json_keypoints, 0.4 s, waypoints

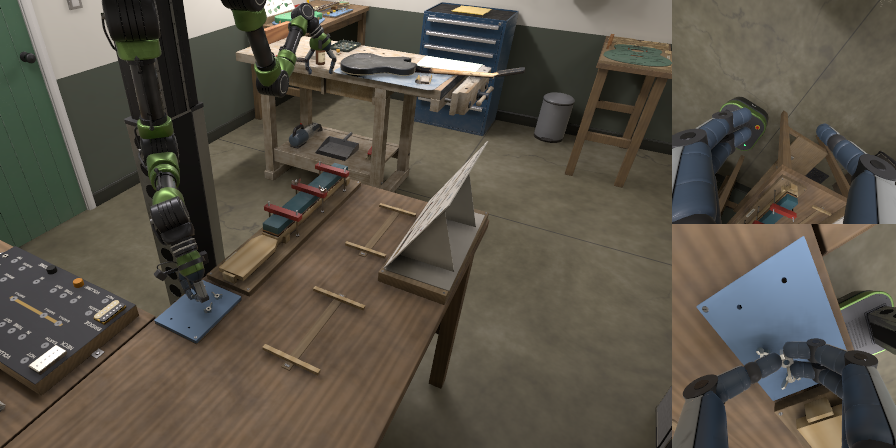R 385 -454 909, 0 0 -100, -92 38 0, 4, tips 0 -11 129, 12 8 130, -12 12 131. L 78 700 1148, 0 0 -100, 87 50 0, 71, tips 0 45 145, 12 -43 146, -12 -44 146. Base. Camera 1129 -1088 1787, -39 72 -57, 88 48 2
{"right": {"points": [384.8, -454.3, 1029.0, 395.8, -458.6, 909.0, 374.1, -449.5, 909.0], "thumb": [0.0, -10.7, 129.1], "index": [11.5, 7.7, 130.0], "middle": [-11.5, 12.2, 131.2]}, "left": {"points": [78.8, 699.9, 1267.6, 118.1, 723.0, 1147.5, 38.8, 677.5, 1147.6], "thumb": [0.0, 45.1, 145.4], "index": [11.5, -43.1, 146.2], "middle": [-11.5, -43.8, 146.3]}, "base": [0.0, 0.0, 0.000]}

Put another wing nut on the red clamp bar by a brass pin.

{"right": {"points": [398.6, -373.3, 1082.4, 408.3, -372.1, 962.4, 388.5, -374.8, 962.5], "thumb": [0.0, -7.6, 127.4], "index": [11.5, 6.6, 129.5], "middle": [-11.5, 8.0, 129.4]}, "left": {"points": [78.7, 700.1, 1267.4, 118.1, 723.1, 1147.4, 38.8, 677.5, 1147.5], "thumb": [0.0, 45.6, 144.9], "index": [11.5, -43.5, 146.2], "middle": [-11.5, -43.4, 146.2]}, "base": [0.0, 0.2, 0.000]}
